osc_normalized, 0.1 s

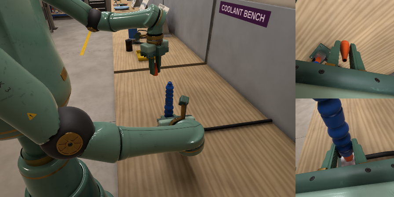R 453 -28 953, 6 91 -42, 100 -6 0, 31. L 458 175 1052, 1 0 -100, 90 44 1, 21. Base. Camera 272 -537 1388, 17 82 -54, 97 -22 -3

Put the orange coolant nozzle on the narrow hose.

[0.000, 0.000, 0.000, 0.000, 0.000, 0.000, 0.61, -0.001, -0.119, 0.071, 0.000, 0.000, 0.000, 1.00, 0.000, 0.000, 0.000]
